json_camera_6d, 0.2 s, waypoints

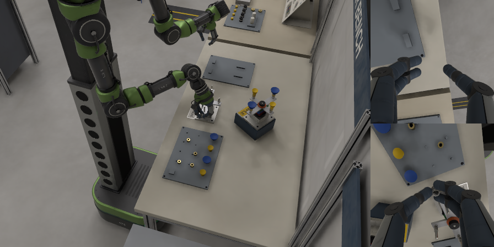R 82 -39 1644, -1 65 76, -84 -42 35, 1, tips 0 -8 145, 12 10 146, -12 9 145. L 126 -478 2050, -1 64 77, -83 -43 35, 36, tips 0 27 145, 12 -26 147, -12 -26 146. Base. Camera 1374, 1 -65 -76
{"right": {"position": [0.082, -0.039, 1.644], "rotation": [-0.549, 0.632, -0.546, -0.836, -0.420, 0.354], "gripper": 0.001, "thumb": [0.000, -0.008, 0.145], "index": [0.012, 0.010, 0.146], "middle": [-0.012, 0.009, 0.145]}, "left": {"position": [0.126, -0.478, 2.050], "rotation": [-0.554, 0.633, -0.541, -0.832, -0.431, 0.349], "gripper": 0.036, "thumb": [0.000, 0.027, 0.145], "index": [0.012, -0.026, 0.147], "middle": [-0.012, -0.026, 0.146]}, "base": [0.000, 0.000, 0.000]}

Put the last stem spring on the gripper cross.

{"right": {"position": [0.093, -0.089, 1.665], "rotation": [-0.585, 0.617, -0.526, -0.811, -0.451, 0.373], "gripper": 0.000, "thumb": [0.000, -0.005, 0.143], "index": [0.012, 0.007, 0.145], "middle": [-0.012, 0.008, 0.145]}, "left": {"position": [0.125, -0.479, 2.050], "rotation": [-0.554, 0.633, -0.541, -0.832, -0.430, 0.349], "gripper": 0.036, "thumb": [0.000, 0.027, 0.145], "index": [0.012, -0.026, 0.147], "middle": [-0.012, -0.026, 0.146]}, "base": [0.000, 0.000, 0.000]}
